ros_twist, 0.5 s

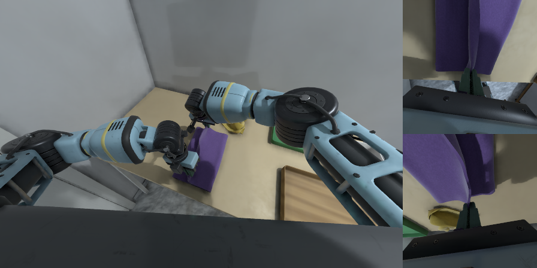R 623 -2 67, 32 -20 -93, 32 94 -9, 3. L 374 59 64, -8 -23 -97, -31 -92 25, 4. Base. Head 3 52. Camera 172 4 562, 62 3 -78, 5 -100 0

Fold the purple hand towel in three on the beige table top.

right_twist: {linear: {x: -0.015, y: -0.038, z: 0.071}, angular: {x: -0.03, y: 0.03, z: -0.01}}
right_gripper: {position: 0.002}
left_twist: {linear: {x: -0.012, y: -0.041, z: 0.055}, angular: {x: 0.03, y: -0.02, z: 0.00}}
left_gripper: {position: 0.000}
cmd_vel: {linear: {x: 0.000, y: 0.000}, angular: {z: 0.000}}
head: {pan: 0.00, tilt: 0.00}
